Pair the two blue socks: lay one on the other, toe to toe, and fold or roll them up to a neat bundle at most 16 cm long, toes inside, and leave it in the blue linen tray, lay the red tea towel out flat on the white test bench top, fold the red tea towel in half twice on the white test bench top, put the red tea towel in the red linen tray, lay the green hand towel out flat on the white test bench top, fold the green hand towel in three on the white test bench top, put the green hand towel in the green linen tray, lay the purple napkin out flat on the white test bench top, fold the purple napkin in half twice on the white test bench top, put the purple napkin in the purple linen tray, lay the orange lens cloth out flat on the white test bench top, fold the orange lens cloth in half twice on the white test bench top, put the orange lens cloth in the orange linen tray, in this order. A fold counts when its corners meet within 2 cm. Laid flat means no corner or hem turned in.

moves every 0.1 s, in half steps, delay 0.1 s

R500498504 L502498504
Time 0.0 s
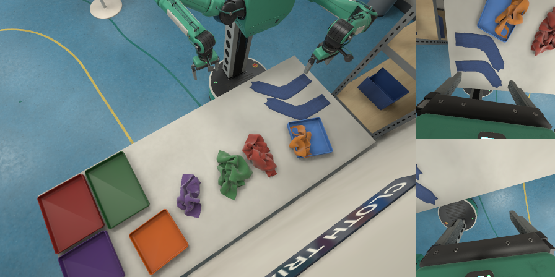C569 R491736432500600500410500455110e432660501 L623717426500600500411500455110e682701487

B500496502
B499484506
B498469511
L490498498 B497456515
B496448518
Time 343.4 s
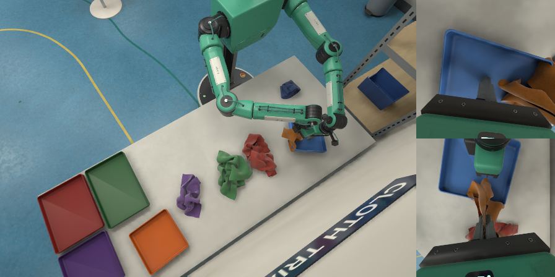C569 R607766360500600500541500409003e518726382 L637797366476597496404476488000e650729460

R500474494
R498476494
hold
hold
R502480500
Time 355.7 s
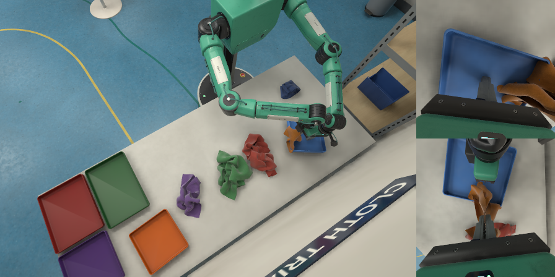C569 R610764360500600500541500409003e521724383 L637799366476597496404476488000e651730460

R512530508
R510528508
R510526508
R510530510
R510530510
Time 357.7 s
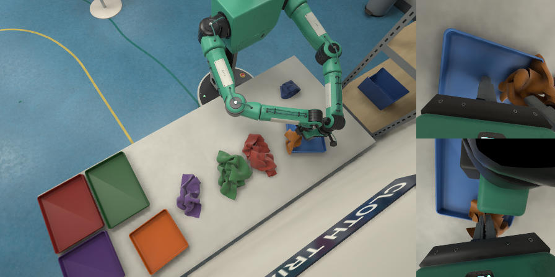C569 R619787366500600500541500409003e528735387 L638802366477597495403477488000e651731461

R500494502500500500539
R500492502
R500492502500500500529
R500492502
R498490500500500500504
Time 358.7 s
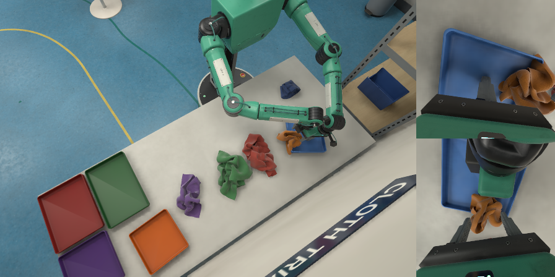C569 R615778365501600500540500408070e525732385 L638802366477597495404477488000e651731461

R464494490506516484500
R462506488506520480500
R464508488506520480500
R472506490506516484500e450514496
R480504494504512490500
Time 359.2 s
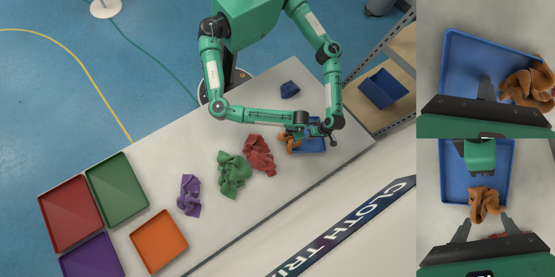C569 R605778361518598504524500403070e506736382 L638802366477597496403477488000e651731461

hold
R498500502
hold
R500498502
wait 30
R500500500500500500497
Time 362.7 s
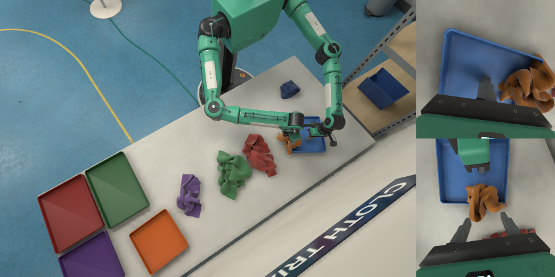C569 R604778361520598504521500402070e504737382 L638802366477597496403477488000e651731461

R502506494500502500500
R504516486500506500492
R506526476500508502500
R506532468500510502492
R506532464498512502500
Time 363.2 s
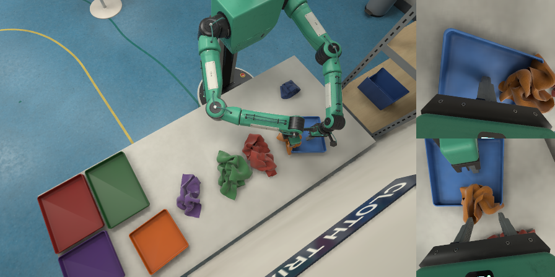C569 R605783356519598504516501401051e506738383 L638802366477597495403477488000e651731461

R506534464498512502495
R508536470498510504500
R508540476500508502500
R508544488500506500500
R506546496
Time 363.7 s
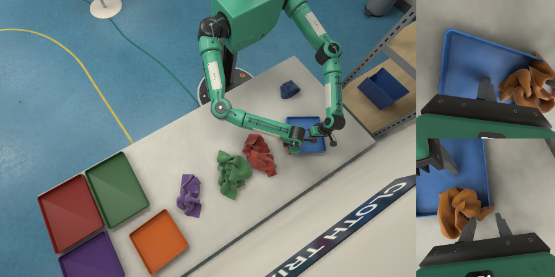C569 R607794348518598502507501400046e512742384 L638802366477597496403477488000e651731461

R504538502498500500500
R504528504
R502514502
hold
hold
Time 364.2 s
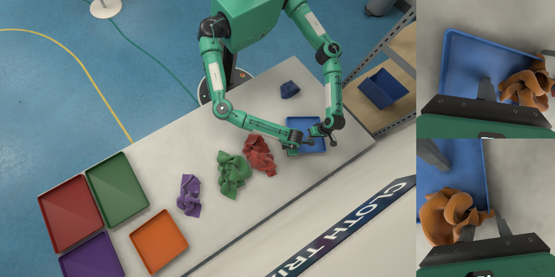C569 R608801348517598501507500400046e513745386 L638802366477597495403477488000e651731461

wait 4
R502500502
hold
R502502504
hold
R502502502
hold
hold
R502502502
hold
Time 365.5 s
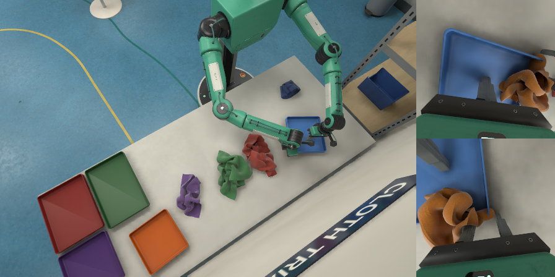C569 R608801348517598501507500400046e513745386 L638802366477597496403477488000e651731461

hold
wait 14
R502502502
R502502504500500500490
R502502506500500500490
R502502508500502500490
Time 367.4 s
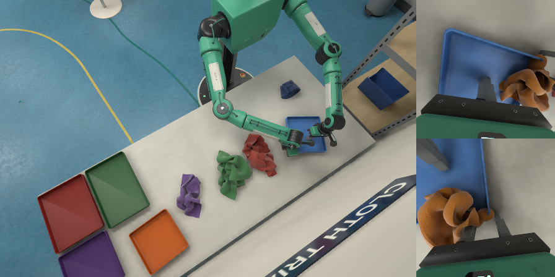C569 R608802348517598502508500400036e513745386 L638802366477597496403477488000e651731461

R500502508500502500490
R500502510500500500490
R502502512500498500490
R502500512500500500490
R502502512500500498492
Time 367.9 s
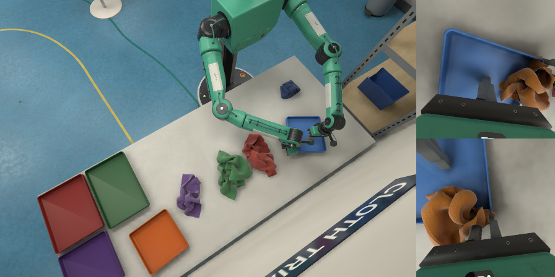C569 R608802349517599501507500400016e513745386 L638802366477597496403477488000e651731461

R502502512500500498492
hold
hold
R504502508
hold
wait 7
